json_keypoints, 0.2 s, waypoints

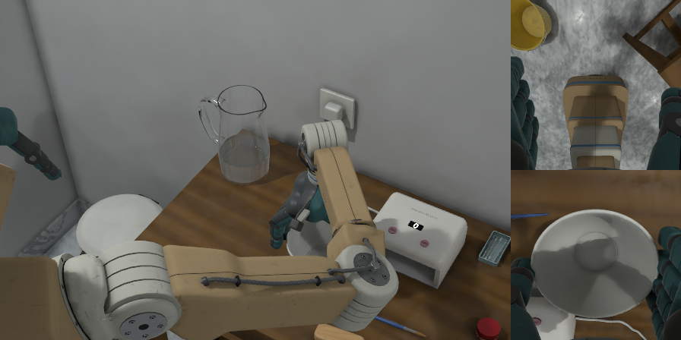R 413 -604 103, -1 0 -100, 71 71 -1, 145, tips 0 -88 181, 43 82 184, 14 82 184, -14 82 184, -43 82 184. L 620 -9 229, -1 0 -100, 0 -100 0, 156, tips 0 97 180, 43 -93 183, 14 -93 183, -14 -93 183, -43 -93 183. Camera -649 -286 1388, 70 -13 -70, -22 -98 -4
{"right": {"points": [413.5, -603.9, 222.6, 354.6, -662.2, 103.0, 471.2, -546.1, 102.1], "thumb": [0.0, -88.1, 180.8], "index": [42.7, 82.3, 183.9], "middle": [14.2, 82.3, 183.9], "ring": [-14.2, 82.3, 183.8], "little": [-42.7, 82.2, 183.9]}, "left": {"points": [621.8, -9.5, 348.7, 620.2, -97.6, 228.7, 620.0, 78.8, 228.8], "thumb": [0.0, 96.6, 180.2], "index": [42.7, -93.4, 183.4], "middle": [14.2, -93.4, 183.4], "ring": [-14.2, -93.4, 183.4], "little": [-42.7, -93.4, 183.4]}}

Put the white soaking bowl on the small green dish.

{"right": {"points": [413.1, -603.1, 222.2, 359.7, -656.2, 102.5, 465.6, -550.7, 101.8], "thumb": [0.0, -74.0, 184.9], "index": [42.7, 76.0, 185.3], "middle": [14.2, 75.4, 185.5], "ring": [-14.2, 75.4, 185.5], "little": [-42.7, 76.1, 185.5]}, "left": {"points": [621.7, -9.4, 348.6, 620.2, -97.6, 228.6, 619.9, 78.8, 228.7]}}
